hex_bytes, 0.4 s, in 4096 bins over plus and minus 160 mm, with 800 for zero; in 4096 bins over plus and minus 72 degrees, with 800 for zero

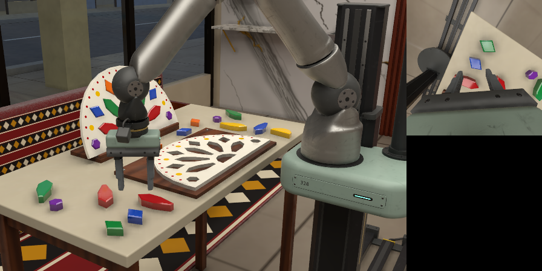R -146 436 949, 1 100 0, -100 1 -2, 53. Base. Camera 527, 0 32 95, 100 -1 0

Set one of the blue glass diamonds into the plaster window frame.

81D81EA078058017B383F800800800
